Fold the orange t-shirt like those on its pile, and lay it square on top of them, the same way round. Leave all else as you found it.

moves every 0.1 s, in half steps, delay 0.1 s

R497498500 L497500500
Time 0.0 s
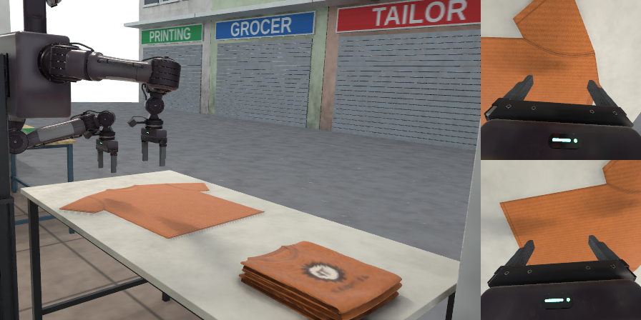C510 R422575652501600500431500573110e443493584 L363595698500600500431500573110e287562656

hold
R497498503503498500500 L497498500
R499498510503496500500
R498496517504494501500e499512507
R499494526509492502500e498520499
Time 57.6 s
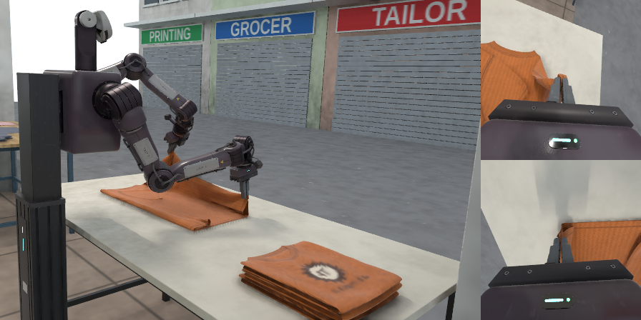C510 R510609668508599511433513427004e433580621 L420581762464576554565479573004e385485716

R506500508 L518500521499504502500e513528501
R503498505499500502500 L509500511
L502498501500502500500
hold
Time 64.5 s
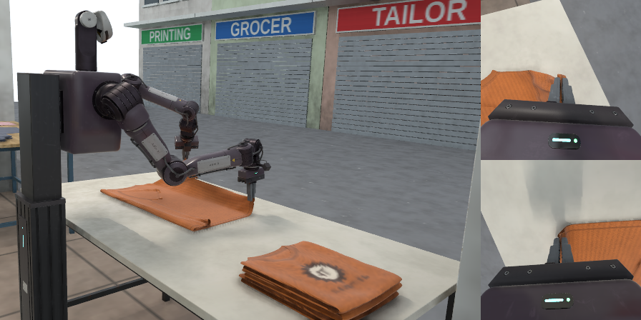C510 R516613675504600506433507426004e443575622 L434591778488582556596495528004e376504734

R483490486504500495500 L463474463506490500500e498468493
R483490483504500495500 L463474460506490500500e501460487
R483488480504500495500 L462476459506490500500e504456483
R483488480504500495500 L459478456506490500500e508456478
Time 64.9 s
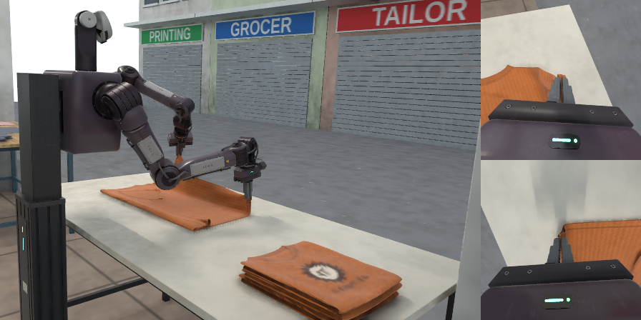C510 R513611672508599509433512427004e437579621 L426586770485579559594493534004e373495733

R483492480505500497500 L457480455506490500500e507458477
R482494481505500497500 L459486456506490500500e511460472
R483494483504500495500 L460490457506490500500e513462469
R483498483504500495500 L462496459504490498500e511468472
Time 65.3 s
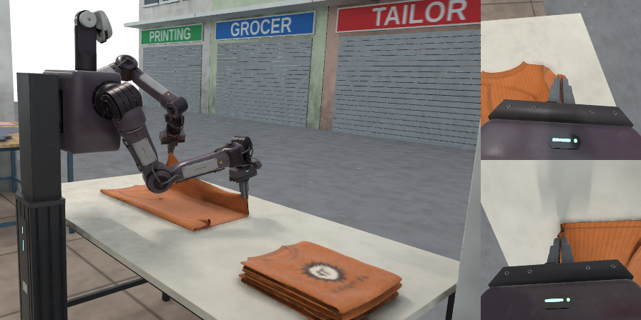C510 R509609667511598513433517427004e431581620 L418582760481577561591490540004e374485728

R483500483507500495500 L460500460504492495500e507474477
R483500483508500494500 L459506459504492495500e504480480
R482502481507500492500 L460512457502492494500e508484478
R482506481505500494500 L460518457504492493500e513486479
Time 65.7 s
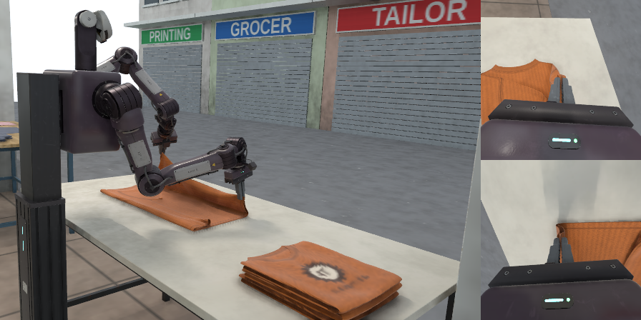C510 R506609664515597518434524428004e424584618 L409582751479575563588486546004e374478723

R482506481505500494500 L460520457504494493500e511496488
R483508483508500494500 L462524459502494494500e510510498
R483510483508500494500 L465528459501492493500e513518501
R483510486505500494500 L465530461504492493500
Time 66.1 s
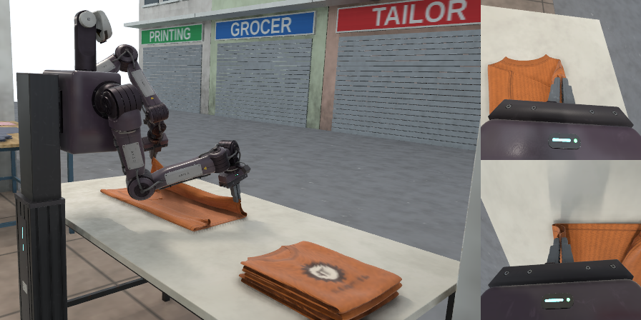C510 R502611660520595522436530430004e417587614 L401587742480574564584480550004e376476720

R485510484505500494500 L466530465504494493500
R486510485508500494500 L469532468502494494500e523516488
R486508485508500494500 L471530472502494494500e528510477
R488508487505500494500 L474528475502494491500e524512484
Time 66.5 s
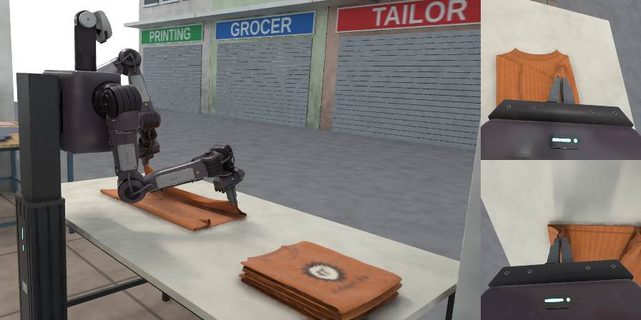C510 R499613657524593527437536431004e410588610 L394594735481574564580474554004e381480718

R489510488504500495500 L477528477501496490500
R489512491503500497500 L479530479499496492500
R489512491504500498500 L480534480499496492500
R491512492505500497500 L480536483499496492500
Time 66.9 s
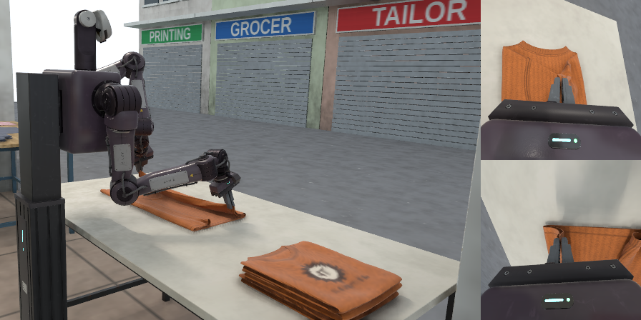C510 R497616654527591530438540432004e406589604 L389600730483575564577469556004e385484716

R492512493504500495500 L482536484499498492500
R492512493503500497500 L483534486499498492500
R494512492503500497500 L485534484499496492500
R494512492503500497500 L486534488499496492500
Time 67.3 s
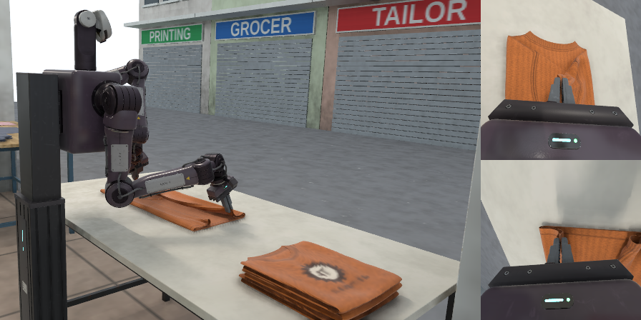C510 R496618653529590532439543434004e404590599 L386607727486576564574464558004e389492717

R492510493503500497500 L488532489499498492500
R492510493503500497500 L489532491500498494500
R494510495503500497500 L491532492500498494500e501544511
R494510498504500498500 L492530493500498494500e494546519
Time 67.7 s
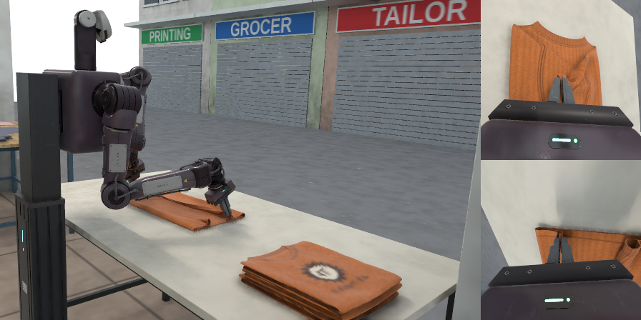C510 R494621652531589534440546434004e403590593 L383615724490577563570460560004e391499716

R494508498 L494526495500498494500e494538516
R497506497501500498500 L497514497e495520512
R498500499 L497504497e496506507
Le500502500
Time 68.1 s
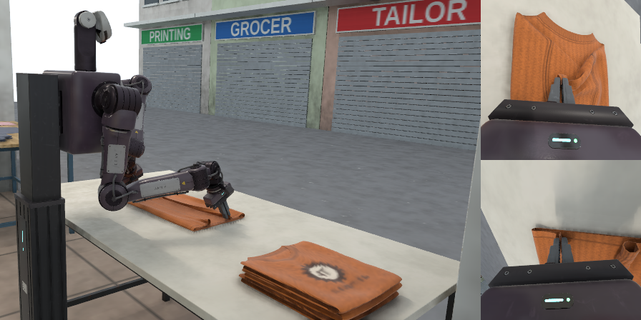C510 R494624651532588535440548435004e402590590 L382622723491577563567458561004e390507720

hold
hold
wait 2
R500500500 L500500500
hold
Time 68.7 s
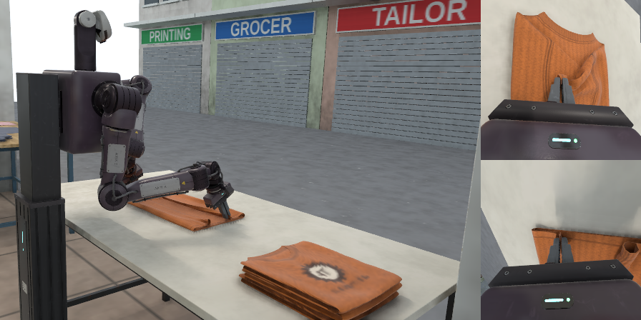C510 R494624651532588535440548435004e402590590 L382622723491577563568458561004e390507719

R498498499
hold
L497498500
R498498499500500500515 L497498500500500500509
R495498496500500500510 L495500496
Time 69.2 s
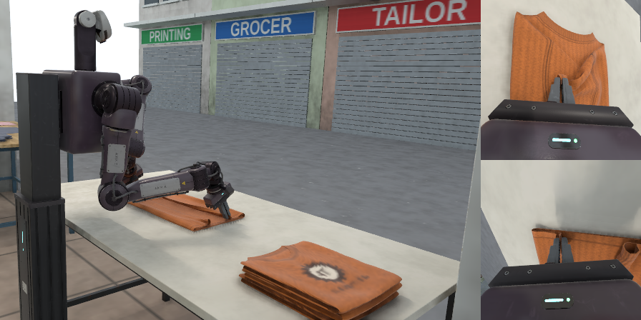C510 R494624651532588535440548435004e402590590 L382622723491577563568458561004e390507720

R494496495499500502524 L495500490498500499524
R491496492495500503500 L495498488495498496500
R491496495495500503500e509500508 L495498490495498496500
Re522502493
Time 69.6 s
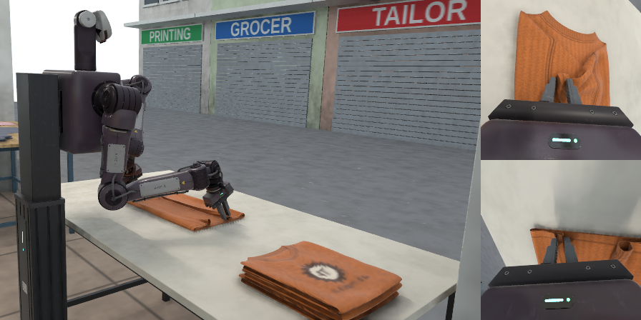C510 R493624650531589534440546434014e401590592 L381622722492578562567458562021e390507720

Re534502479
Re539500473
Re542498470
Re546496466
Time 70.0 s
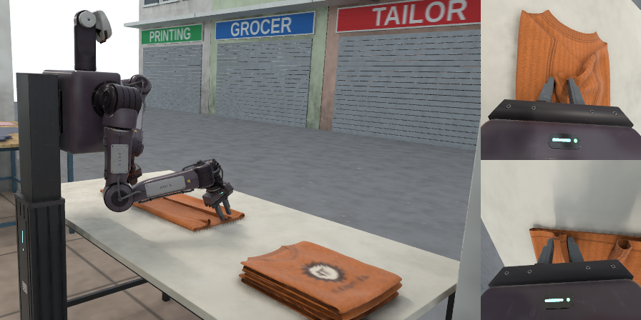C510 R493624650530590532439544434028e407590587 L381622721492579561566458562028e390507720

Re551492460
Re555488455
Re556484454
Re559478451
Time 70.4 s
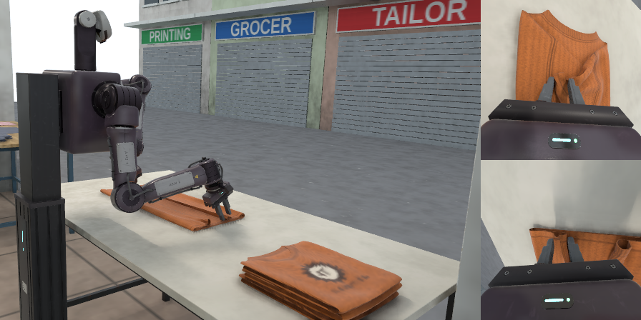C510 R493624650530590532439544434028e417589577 L381622721492579561566458562028e390507720

Re562472450
Re563466452
Re563460454
Re562456459
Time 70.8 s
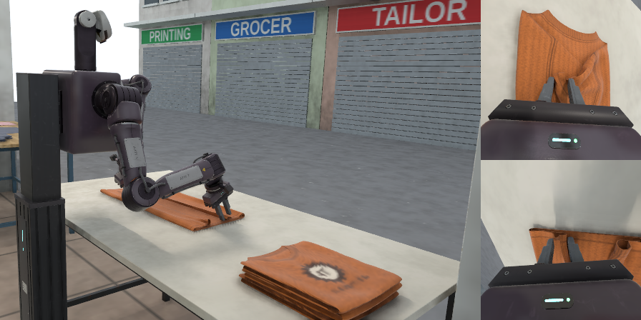C510 R492624649530590532439544434028e430582566 L381622721492579561566458562028e390507720

Re561452463
Re562450469 L496500499
Re561446473
Re558444479
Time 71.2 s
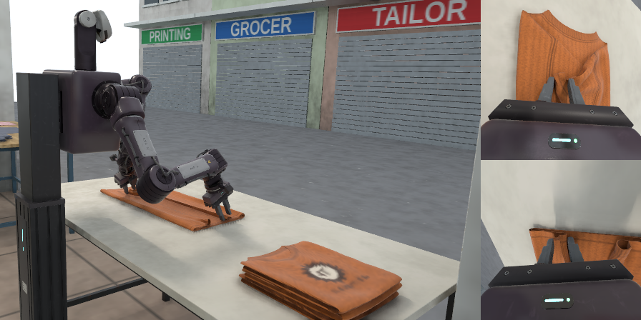C510 R493624650530590532439544434028e443572557 L381622721492579561566458562028e390507720

Re554444483
Re549446490
Re545446494
Re542448497
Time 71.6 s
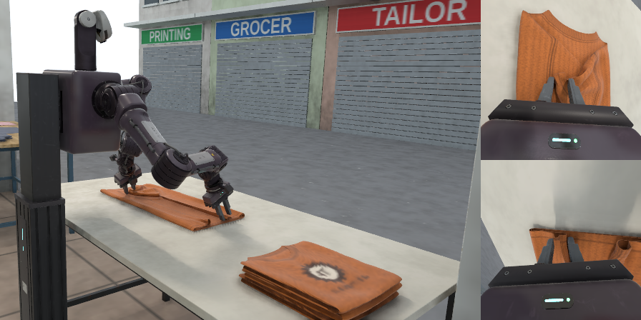C510 R493624649530590532439544434028e455559553 L381622721492579561566458562028e390507720

Re538452502
Re533458505
Re529460507
R496498499e523466507
